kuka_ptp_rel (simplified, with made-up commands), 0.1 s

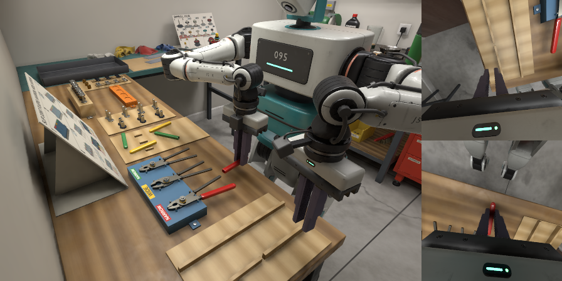R joints 83 7 -85 110 84 -96 -84, 311 38 55, 0 0 -100, -12 99 0, 14. L joints 98 69 -90 114 96 -96 -143, 402 328 113, 0 0 -100, -13 -99 0, 15. Torso joints 356. Base. Camera 763 508 521, -50 -69 -53, -81 58 1

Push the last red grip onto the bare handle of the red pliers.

R: PTP_REL {A1 -0.08, A2 -0.19, A3 -0.14, A4 -0.24, A5 -0.14, A6 0.09, A7 -0.05}
R: GRIP(0.0)
L: PTP_REL {A1 -0.02, A2 0.08, A3 -0.01, A4 -0.01, A5 -0.01, A6 0.04, A7 -0.09}
